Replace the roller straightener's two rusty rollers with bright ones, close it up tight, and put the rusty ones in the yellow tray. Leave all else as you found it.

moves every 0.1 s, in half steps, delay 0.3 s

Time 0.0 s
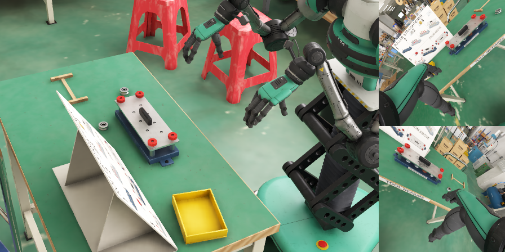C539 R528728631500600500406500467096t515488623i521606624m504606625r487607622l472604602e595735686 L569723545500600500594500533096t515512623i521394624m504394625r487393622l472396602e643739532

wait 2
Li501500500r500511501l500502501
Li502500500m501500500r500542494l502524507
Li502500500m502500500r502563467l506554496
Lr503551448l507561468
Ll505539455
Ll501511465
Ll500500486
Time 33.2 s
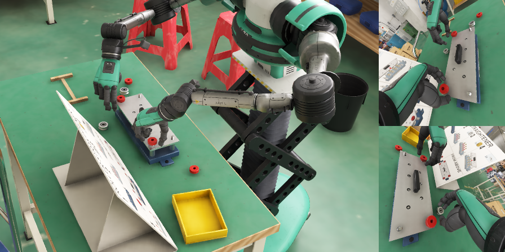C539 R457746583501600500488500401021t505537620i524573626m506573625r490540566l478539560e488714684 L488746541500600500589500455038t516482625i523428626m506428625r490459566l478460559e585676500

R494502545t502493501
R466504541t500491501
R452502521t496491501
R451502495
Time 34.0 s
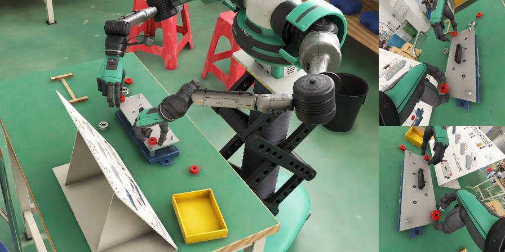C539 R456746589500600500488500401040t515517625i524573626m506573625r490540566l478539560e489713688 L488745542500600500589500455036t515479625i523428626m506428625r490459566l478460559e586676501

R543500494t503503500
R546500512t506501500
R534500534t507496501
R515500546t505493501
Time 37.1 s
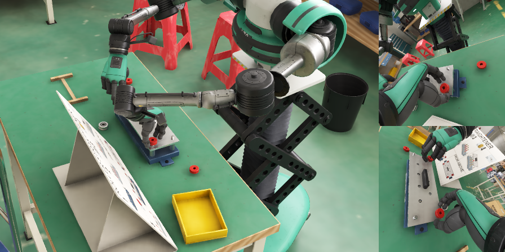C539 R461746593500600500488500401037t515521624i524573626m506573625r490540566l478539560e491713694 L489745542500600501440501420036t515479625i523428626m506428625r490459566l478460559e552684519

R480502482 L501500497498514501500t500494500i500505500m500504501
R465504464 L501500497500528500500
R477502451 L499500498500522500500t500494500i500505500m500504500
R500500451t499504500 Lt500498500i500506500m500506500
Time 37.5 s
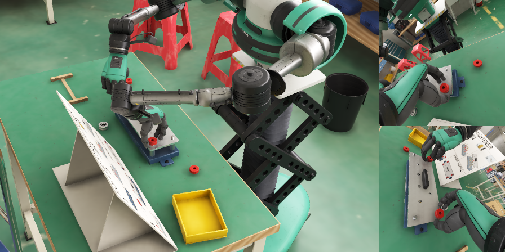C539 R461745593500600500488500401037t515521624i524573626m506573625r490540566l478539560e490713692 L489745541500600500437500422036t515479625i523428626m506428625r490459566l478460559e551683519

R529500465t501507500 Lt499500500i500505500
R548498486t504507500e505500507 L503498501i500506500m500505500
R551498515t508505500 Li500501500m500506500
R537502539t510498501 Lt500494499i500503499m500503499r500500499
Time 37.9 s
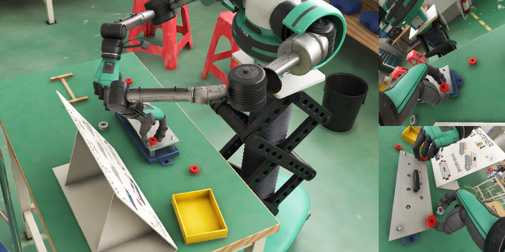C539 R457746584500600500488500401040t510517624i524573626m506573625r490540566l478539560e488714684 L489745541500600500428500431024t516474625i524435626m506435626r490459566l478460559e549683521

R503504548t507493501 Lt501486497i499506498m500505497r500500497l501500498
R473502541t503491501 Lt502483496i499507498m500506497
R461498515t499493501 L500498500t501486496i499504498m500504497r500500497l501500497
R458498491t495494501 L501496502500498500500t501485496i499505498m500505498r500500497
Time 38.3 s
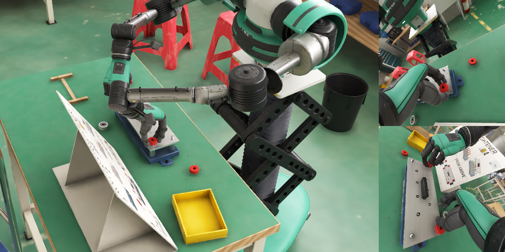C539 R465746587500600500489500401030t518528624i524573626m506573625r490540566l478539560e490713691 L490745541500600500428500430021t515474625i524438625m506438626r490459566l478460559e549683521

R469498469t492499500 L501494502500484500500t501484495i499506498m500506497r500500497l500500498
R486498458t492505499 L501492502500466500500t501482495i499507498m499507497r500500497l500500498
R510498460t495509499 L501492502500432500500t501480494i499508498m499508497r500500497l500500498e544498459
R531500469t499510499 L501494502501404502500i498509497m499509496l500499498e568496442
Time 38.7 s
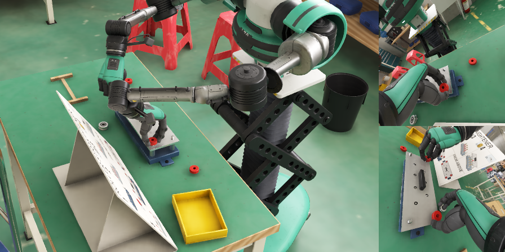C539 R457745589500600500488500401044t520513625i524573626m506573625r490540566l478539560e489713688 L489745541500600500429500429019t515473625i523439625m506438625r490459562l479460556e550683520

R541500491t503508499 L501492502501390502500r500499497l500499498
R541498512t505504500 L500492500501388502500l500499498
R529500532t506499501 L498494501501388502500e595488453
R514502542t505495501 L497494499501388502500i499509497r499499499l500499498
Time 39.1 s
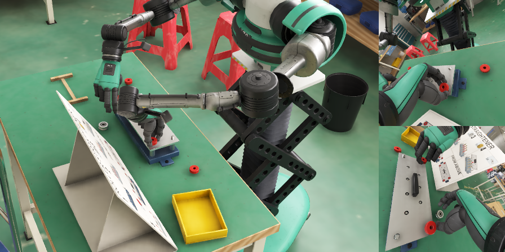C539 R459746581500600500488500401035t509523624i524573626m506573625r490540566l478539560e488714684 L489745541501600499477499403018t515471624i524439625m506437625r490460559l479460554e563683510

R494502541t503491502 L497494499501398502500
R479504534t499488502 L497496497499408503500e555470481
R476502526t495487502 L497496497499414503500t503482494r500499499
R483500522t491489501 L497496497499420503500
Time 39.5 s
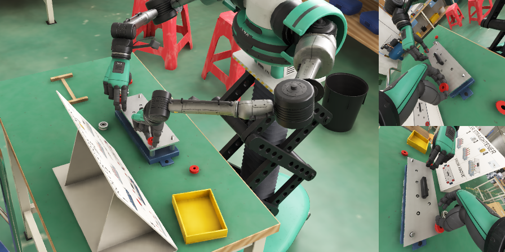C539 R464745587500600500488500401026t519532623i524573626m506573625r490540566l478539560e490713690 L489745541501600500555499416018t514471624i524439625m506437625r490458557l478459551e581680502

R495496515t491495500 L499496498498424501500e518494495
R503498507t497501500 L499496498500422500500e508516499
Rt500504500 L499496498500416500500
L499496496498410501500
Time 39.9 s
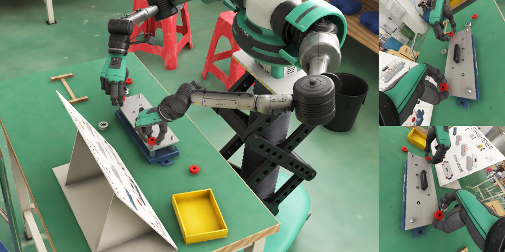C539 R460745592500600500488500401040t516517625i524573626m506573625r490540566l478539560e490712694 L489745541501600500593499463018t515471624i524439625m506437625r490457556l478458551e587676500

L499496498498400501500
L501496497498392501500e433512520
L500496496498388501500
L500496496498388501500
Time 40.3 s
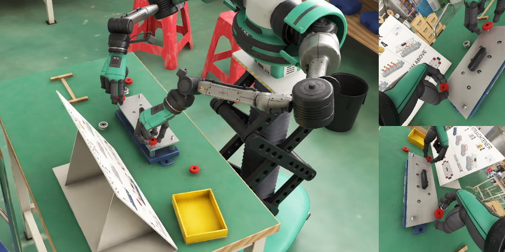C539 R461745593500600500488500401038t514520625i524573626m506573625r490540566l478539560e490712694 L489745541501600500597499525018t516471624i524439625m506437625r490457556l478458551e582680502

L501496497499386498500e412518549
L502496499499392498500e418510553
L504488499499428498500t500481494i498509497m500508497
L506478498
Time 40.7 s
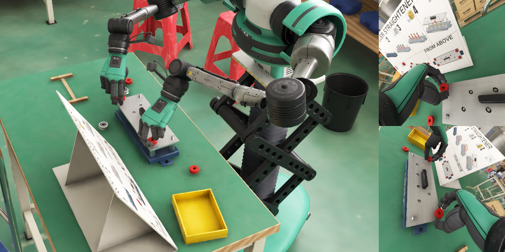C539 R460745593500600500488500401037t515521625i524573626m506573625r490540566l478539560e490712694 L489745541499600501548500588018t516471624i524439625m506438625r490457556l478458551e564684509

R503498501 L511466489499504498500
L519456478498518501500e530466473
L530474467500528500500t501490497i500504499m500505498e552472463
L535494458499536498500i500503499m500503499
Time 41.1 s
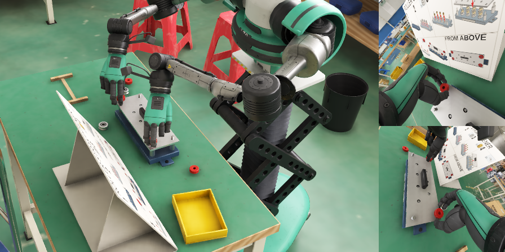C539 R460745593500600500488500401037t515521625i524573626m506573625r490540566l478539560e490712694 L489744541500600501508499600018t516471624i524439625m506438625r490457556l478458551e558685514

L534508455502540499500t500509504i501497502m501498503r500502510l501503509
L534516459502540499500t499507504i501499502m500499503
L531524463500538500500t499505504m500500503
L528530466500538500500t500499502i500503501m500503501
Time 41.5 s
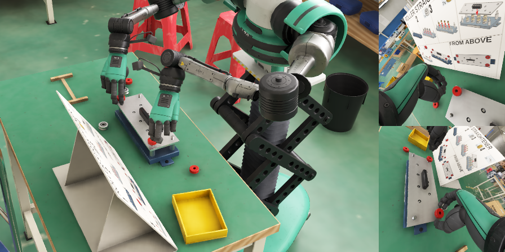C539 R461745593500600500488500401037t515521625i524573626m506573625r490540566l478539560e490712694 L495738533500600500530500595000t516456620i523446623m506446622r490457556l478458551e573680505

L526538468500538500500t500496500i500504500m500505500
L525542471500538500500i500503500m500501500
L519544478501540502500t501490497i499505498m500505498r500500499l500499499
L511542485501540502500t502483494i498507497m499507496r500500497l501500497e545498495
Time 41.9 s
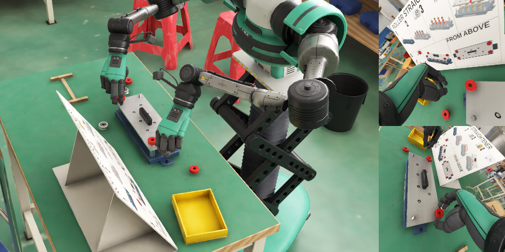C539 R461745593500600500488500401037t515521625i524573626m506573625r490540566l478539560e490712694 L501744525501600500556500583000t515461625i524446626m506447626r490459566l479461559e589681500

L505540492500538500500t502481492i498508496m499510495l501500497e532502499
L500538496500536500500t502482492r500500497l501500497e525506499
L501538497500528500500i498508497r500500497l501500497e515504499
L502534499501520502500t502484493
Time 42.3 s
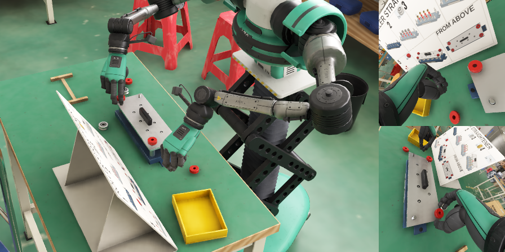C539 R461745593500600500488500401037t515521625i524573626m506573625r490540566l478539560e490712694 L505752521500600500575500566000t515457624i523449625m506449625r490459565l479461558e597681499

L500518500501510502500r500500497l500500498
L500506500l500500498
Lr500499497l500499498
hold
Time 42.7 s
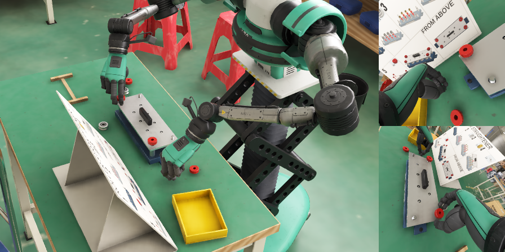C539 R461745593500600500488500401037t515521625i524573626m506573625r490540566l478539560e490712694 L505761520500600500588500547000t515455623i524449625m506450625r490459561l480461554e600683499

R500500500500502500500t500503500i500496500m500498500 L500498500l500499499
R502500499500514500500t500506500i500493500m500495500 L498488501500510500500t501492496i499502498m500502498r500500501l500500501
R504500499500530500500i500493500 L498476501500520500500t500509500i501490500m501489500r500500503l500501503
R504500500500548500500t500506500i500493500m500495500 L499468503500526500500t500522501i500482500m501481500r500501508l500501506
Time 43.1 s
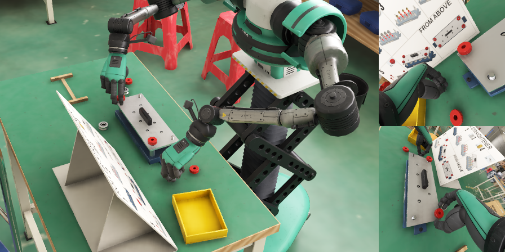C539 R461745593500600500488500401036t515521625i524572626m506572625r490540566l478539560e490712694 L505761520500600500588500547000t515455623i524449625m506450625r490459558l479460552e600683499

R503500501500562500500t500505500i500493500m500495500 L499466503500528500500t500523502i500483501m501480501
R501500502500570500500t501501500i500493500m500495500 L497464503500530500500i499487500m500487501
R500500500501568502500i499498499m500495500 L493462505500530500500l500500502
R499500498501546502500t501503499i499496499m500499500 L492462507500528500500
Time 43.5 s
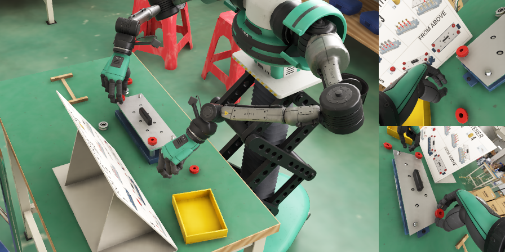C539 R461745593501600500457500410022t514527625i524563626m506566625r490540566l478539560e492714695 L504755521500600500595500531024t515472624i524433625m507433625r490460564l479461557e604680499

Rt501511497i498494498m500497498r500500499l501500499 L490464512500528500500
Rt501519495i499491498m500494497r500500497l501500497 L486464518500528500500
Rt502523493i498489496m500491496 L483466524502530499500
R498498501r500500497l501500497 L483468528502530499500i500500501
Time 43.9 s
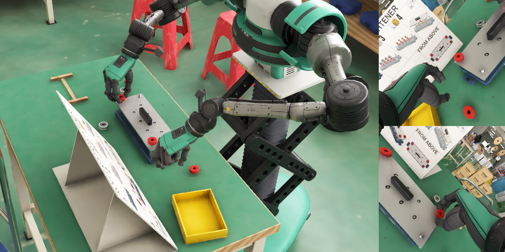C539 R461745593500600500429500429020t515527625i524561626m506564626r490540566l479539560e493717692 L503747522500600499600500510036t515479625i523427625m506428625r490460566l478461559e606678499

Rt501521493r500500497l501500497 L480470531500528500500
L475476531500528500500e472488500
R497498503500498500500r500500497l500500498 L472484534500528500500e464488501
R498496501500486500500r500501497l500500498 L471490537500528500500e460492502
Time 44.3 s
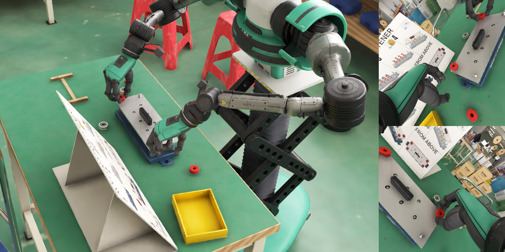C539 R461745593500600500429500429018t515529624i524560626m506563625r490540562l479539556e493717692 L499741528500600500599500488036t515479625i524427626m506428625r490460566l478461559e602676499

R498494501500468500500 L468496540500528500500e454498503
R498494501500436500500m499491496r500501498l500501498 L468500540500528500500
R500494500500406500500 L472506539500528500500
R500492500500390500500 L481516524501518502500
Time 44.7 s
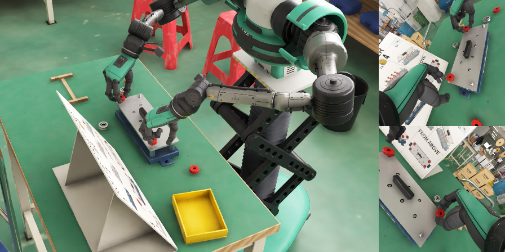C539 R461745593500600500438500422018t515529624i524560626m506563625r490540558l479539553e492716693 L493738536500600500595500468036t515479625i523427626m506428625r490460566l478461559e593674499

R500494500497386499500t500521493r499501499l500501499 L494530511503508501500
R500496500497386499500 L499530503
R500498500497386499500 L500522500500500500500
R499498498499386498500m500490496r500501499l500501499 L499512498
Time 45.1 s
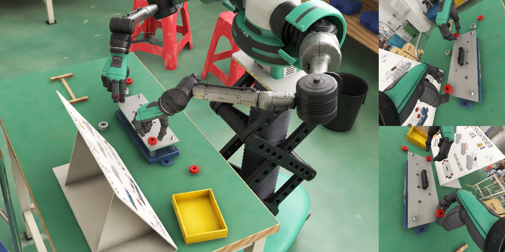C539 R461745593500600501507501400017t514530624i524560626m506563625r490541557l479540552e489711692 L489742541500600500589500455036t515479625i523427626m506428625r490460566l478461559e587676500

R499498498499386498500
R501496497497386499500
R503496497500386500500e480446403
R506498498500386500500e479422412
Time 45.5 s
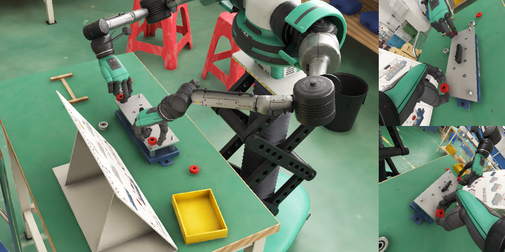C539 R461745593500600501578501437017t513530624i524560626m506564625r490542556l478542551e483708674 L488745541500600500589500455036t515479625i523427626m506428625r490460566l478461559e586677500

R504496499500390500500e485416422
R503488497499428498500e491438448
R503476497i499491497r500501500e494464479
R498468505500502500500e492472507
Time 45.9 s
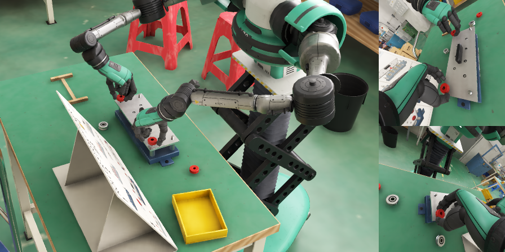C539 R461745593499600500599501514017t513529624i524559625m506563625r490542556l478542551e479695656 L488745541500600500589500455036t515479625i523427626m506428625r490460566l478461559e586677500

R489466517500516500500e490470525
R481476529500526500500e490476540
R478488536500534500500t503518494i498493498m500491496e490488553
R477498541500538500500t502515496i498495499m500492497e493500559
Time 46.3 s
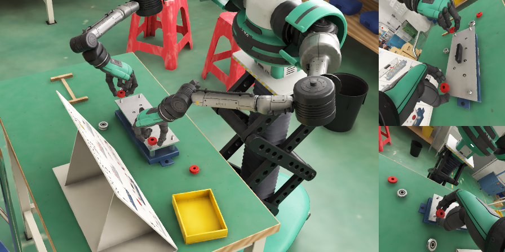C539 R461739594500600500598500521017t512529624i525559625m506564625r490543556l478542551e478687656 L489745541500600500589500455036t515479625i523427626m506428625r490460566l478461559e586677500

R477502541499538498500e499506558
R478508538499538498500e502506555
R479512536500538500500t502515496
R482522532500538500500
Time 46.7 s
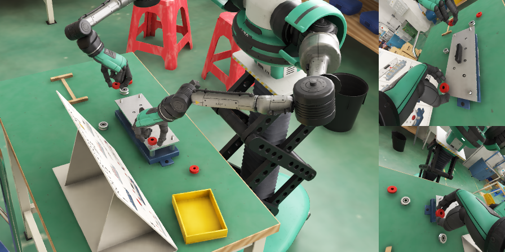C539 R456738603500600500600500494018t513529624i524560626m507564625r490543556l478542551e476687668 L488745541500600500589500455036t515479625i523427626m506428625r490460566l478461559e586677500

R484532530500538500500
R485536527500538500500
R487534527498538501500
R491532521498536501500
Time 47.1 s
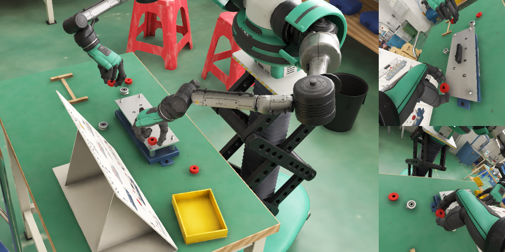C539 R452743610500600501594500466018t513529624i524560626m507564625r490543556l478542551e477689679 L488745541500600500589500455036t515479625i523427626m506428625r490460566l478461559e586677500

R493532516500536500500
R495534508500538500500
R498534505500538500500
R499532503498538501500t503516496i499493498
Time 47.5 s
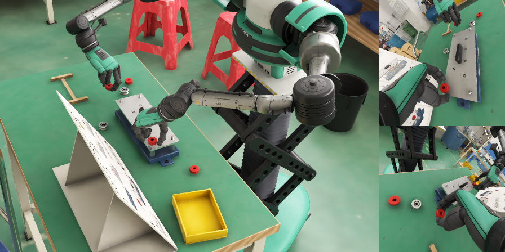C539 R449750614500600500581500442018t513529624i524560626m507564625r490543556l478542551e480692688 L488745541500600500589500455036t515479625i523427626m506428625r490460566l478461559e586677500

R501530502498536501500
R501530502500528500500t503517495i498492497m499491496
R502528499500520500500t503518495m499490496
R502518499
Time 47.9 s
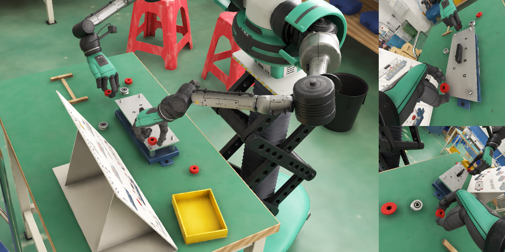C539 R449757615500600500562500422017t514529624i525560626m507564625r490543556l478542551e482694694 L488745541500600500589500455036t515479625i523427626m506428625r490460566l478461559e586677500

R500506500
Rm500491496
hold
Rt501514496i499493498m500493497 L500498500500502500500t500497500i500504500m500502500
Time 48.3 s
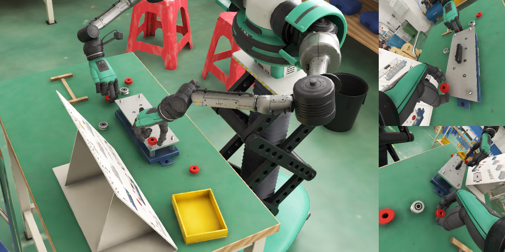C539 R449761615500600500555500416017t514529625i524560626m506563625r490543556l478542551e483696696 L488745541500600500589500455036t515479625i523427626m506428625r490460566l478461559e586677500

Rt500506499i500497499m500497499 L503500501500514500500t500495500i500506500m500505500
R500500500t500499500i500501500m500501500 L503500501500530500500t500495500i500506500
Rt500499500m500501500 L503500501500548500500t500495500i500507500m500505500
R498500501t500499500i499502500m500502500 L503500501500562500500t500495500i500507500m500505500
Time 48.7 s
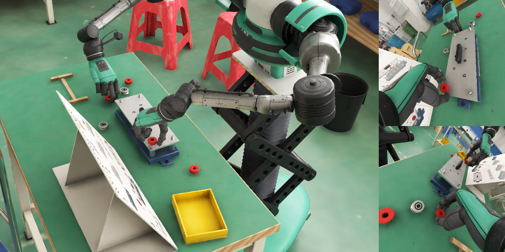C539 R449761615500600500555500416018t514529625i525560626m506564625r490543556l478542551e483696696 L489745541500600500587500451031t515476625i523431626m506430625r490460566l478461559e586677501

Rt500498500i500503500m500502500 L501500502500570500500t499495500i500507500m500505500
R500496500t500495500i500506500m500505500r500499501l500500501 L500500500500568500500t499501500i500507500m500505500
R501476502t501493499i500511499m500508500r500497503l500498504 L500500500500546500500t499498499i500503499m500501500e466506511
R503452507t501495499i499508499m500505500r500498506l500499503 L499502498500520500500t500490497i499505498m500503498r500500499
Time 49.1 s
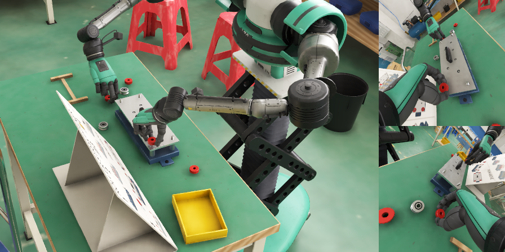C539 R449761615500600500555500416023t514527625i524563626m506566625r490543556l478542551e483696696 L489745542500600500560500420020t516472625i524438626m506436625r490460566l478461559e581681502

R509432524t501498500r500500505l500499504 Lt501481495i499507497m500505497r500500497l501500497
R514424542i500501500r500500503l501500502 Lt501477493i498510496m500508496
R519438550r500500502e520466552 L500500500500498500500r500500497
R520458546r500500502l500500502 Lt500479493i498511496m499509497r500500497l501499497
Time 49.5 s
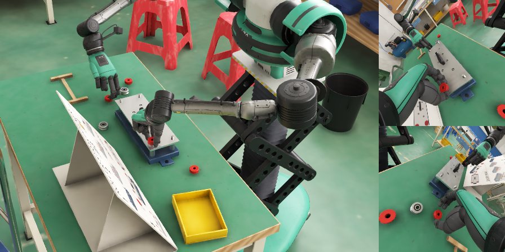C539 R449752617500600500555500417037t515521624i524572625m506572625r490541561l478541554e484693700 L489745541500600500541500409018t517472624i524440626m506437625r490460565l479461559e577682503

R513478527r500500502l500500502
R504494511r500500502 L498500501500498500500r500500497
Rr500500502l500500501 L497498499500486500500r500500497l500500498
Rl500500501 L497496499500468500500
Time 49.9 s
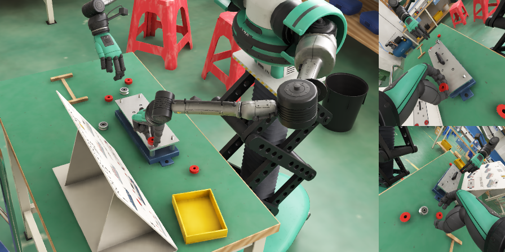C539 R453742626500600500555500416037t515521625i524572625m506572625r490541564l478540557e488687709 L489745541500600500542500409017t517471624i524440626m506438625r491460561l479460555e577682503

Rr500499501 L497496499500446500500
L497496499498428501500r499499498l500499499
Rl501499501 L497496499498420501500e532468490
L497498499500420500500
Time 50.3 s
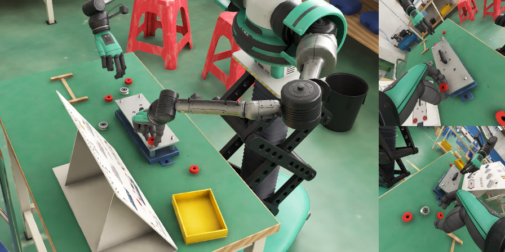C539 R453743626500600500555500417037t515521625i524572625m506572625r490541566l478540558e488687709 L489745541500600500561500421017t516471624i524440626m506438625r491460558l479460553e581681502

L497498499500424500500m500509496r500499499l500499499e516492496
L499498498500424500500e510516498
L499500498500418500500
L499500498501412502500r500498499
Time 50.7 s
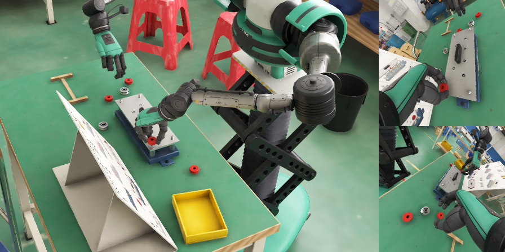C539 R453743626500600500555500417037t515521625i524572625m506572625r490540566l479539559e488687709 L489745541501600500594499467017t516471624i524440626m506437625r490459557l478459552e586676500

L499498498499402503500
L501500497498394501500
L501500497500388500500e419512529
L501500497499386498500
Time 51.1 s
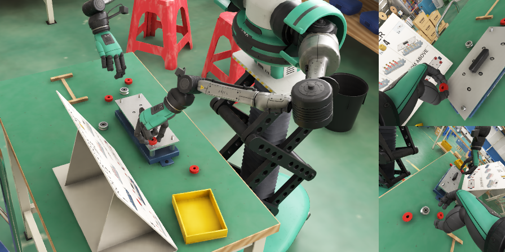C539 R453743626500600500555500417037t515521625i524572625m506572625r490540566l479539559e488687709 L489745541500600501595500530017t516470624i525440626m506437625r490457556l478458551e583680501

L501500497497388499500
L504500499497390499500e417520551
L506492500499420498500
L506480500499464498500e476490516
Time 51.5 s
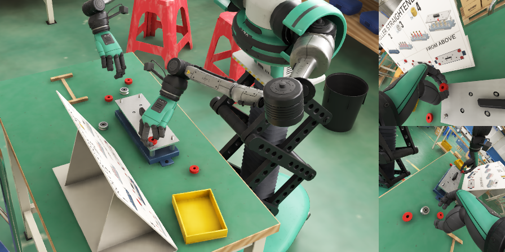C539 R453743626500600500555500417037t515521625i524572625m506572625r490540566l479539559e488687709 L489744541499600501543500591016t516470624i525440625m506437625r490457556l478458551e565685509

L512472491499498498500
L517466483499516498500
L525474469500528500500
L532488455500534500500
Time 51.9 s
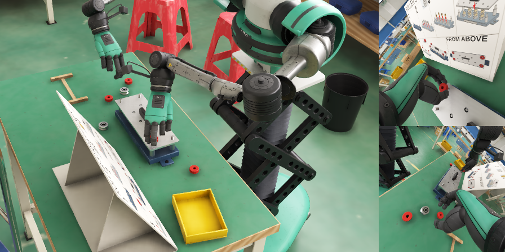C539 R453743626500600500555500417037t515521625i524572625m506572625r490540566l479539559e488687709 L490741540500600500509500600016t516470624i525440625m506437625r490457556l478458551e559684513

L534504450500538500500t502480494m499511495
L533512453500540500500
L529522459500540500500
L525532465500538500500e573496478
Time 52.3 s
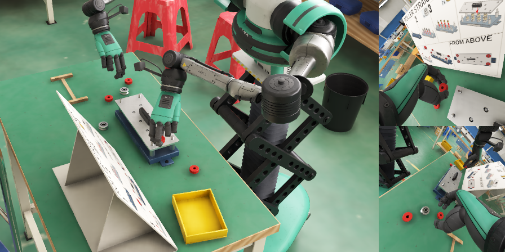C539 R453743626500600500555500417036t515521625i524572625m506572625r490540566l479539559e488687709 L496738532500600500532500595016t516470624i524440625m506437625r490457556l478458551e572681505

L522540468500538500500
L521542471500538500500
L518544480500538500500
L512542487501538502500
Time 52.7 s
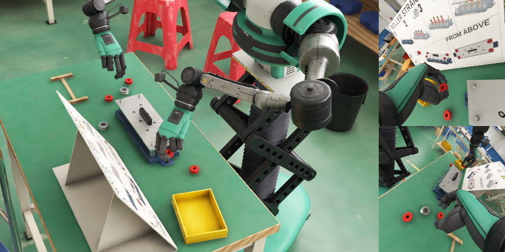C539 R453743626500600500555500416036t515521625i524572625m506572625r490540566l479539559e488687709 L501745524500600500558500582016t516470624i524440625m506437625r490457556l478458551e588680500

L508540493501538502500
L502538495500538500500
L500536500500532500500
L501534502501522502500t503480493i497511496
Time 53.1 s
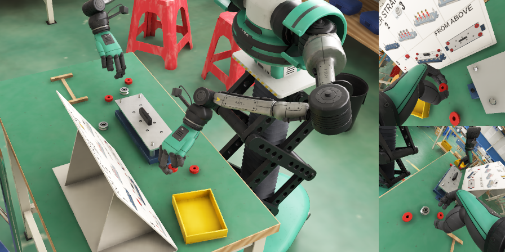C539 R453743626500600500555500417036t515521625i524572625m506572625r490540566l479539559e488687709 L504754521500600500579500562016t516470624i524440625m506437625r490457556l478458551e598682499

L502524499501512502500
L502510499
L500500500500500500500
hold
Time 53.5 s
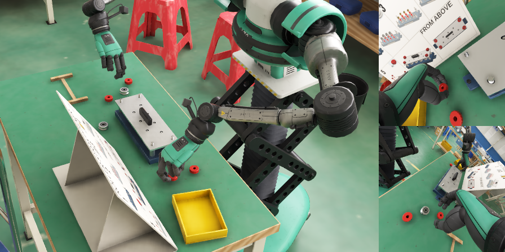C539 R453743626500600500555500417036t515521625i524572625m506572625r490540566l479539559e488687709 L504761521500600500588500547016t516470624i524440625m506437625r490457556l478458551e600684499

Lt501482495i499510497m500508497
Lt501492498i499505499m500504499
Lt500501500i499500500m500499500
L503498501i499499500
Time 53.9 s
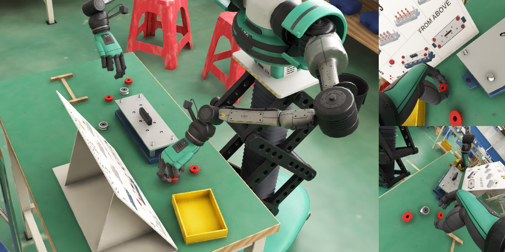C539 R453743626500600500555500417036t515521625i524572625m506572625r490540566l479539559e488687709 L504761521500600500588500547016t517470624i524440626m506438625r490457556l478458551e600684499

Lt500501500i500498500m500498500
L502500499t500501500i500498500m500498500
L502500499t500503500i500496500m500496500
L503480501t499507500i500490499m500492500r500502504l500502504
